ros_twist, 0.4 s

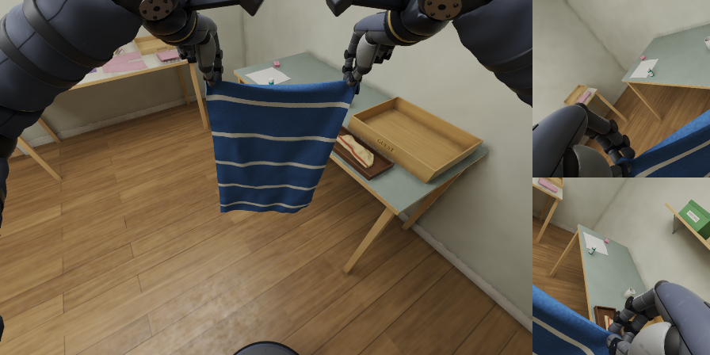R 545 -162 604, 21 0 -98, 98 0 21, 0, tips 20 45 121, 23 59 125, 5 51 122, -10 43 56, -22 42 51. L 548 100 603, 21 0 -98, -98 0 -21, 0, tips 12 -44 122, 24 -56 124, 6 -59 125, -10 -43 56, -22 -42 51. Base. Head 0 49. Camera 129 1 803, 66 0 -75, 0 -100 0

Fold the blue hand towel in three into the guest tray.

right_twist: {linear: {x: 0.000, y: 0.000, z: 0.000}, angular: {x: 0.00, y: 0.00, z: 0.00}}
right_gripper: {position: 0.000}
right_thumb: {thumb_x: 0.000, thumb_y: 0.000, thumb_z: 0.000}
right_index: {index_x: 0.000, index_y: 0.000, index_z: 0.000}
right_middle: {middle_x: 0.000, middle_y: 0.000, middle_z: 0.000}
right_ring: {ring_x: 0.000, ring_y: 0.000, ring_z: 0.000}
right_little: {little_x: 0.000, little_y: 0.000, little_z: 0.000}
left_twist: {linear: {x: 0.000, y: 0.000, z: 0.000}, angular: {x: 0.00, y: 0.00, z: 0.00}}
left_gripper: {position: 0.000}
left_thumb: {thumb_x: 0.000, thumb_y: 0.000, thumb_z: 0.000}
left_index: {index_x: 0.000, index_y: 0.000, index_z: 0.000}
left_middle: {middle_x: 0.000, middle_y: 0.000, middle_z: 0.000}
left_ring: {ring_x: 0.000, ring_y: 0.000, ring_z: 0.000}
left_little: {little_x: 0.000, little_y: 0.000, little_z: 0.000}
cmd_vel: {linear: {x: 0.011, y: 0.000}, angular: {z: 0.015}}
head: {pan: 0.00, tilt: 0.00}
